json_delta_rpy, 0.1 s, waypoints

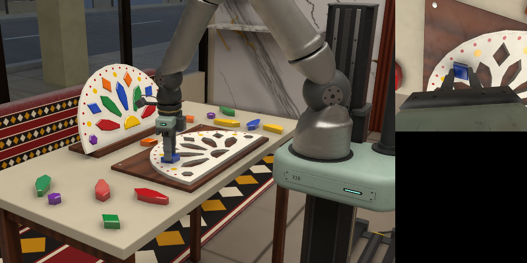R 166 -395 46, 0 0 -100, -94 -33 0, 32. Base. Camera 1150 330 527, -80 -51 -32, -54 84 1

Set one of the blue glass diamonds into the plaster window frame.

{"arm": {"position": {"x": 0.0, "y": 0.3, "z": -9.2}, "grip": 0.20}, "base": {"forward": 0.5, "left": 0.0, "turn_left": 0.0}}
